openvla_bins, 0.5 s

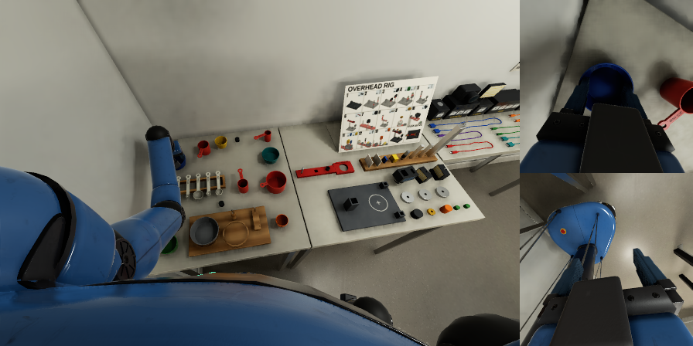R 230 420 626, 0 53 85, 98 18 -11, 94. L -385 -61 955, -11 31 94, 91 -34 22, 60. Base. Head 12 58. Camera 808, 0 -53 -85

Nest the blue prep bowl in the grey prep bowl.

128 128 128 128 128 128 255 130 121 111 128 128 128 192 128 128 128 128 128
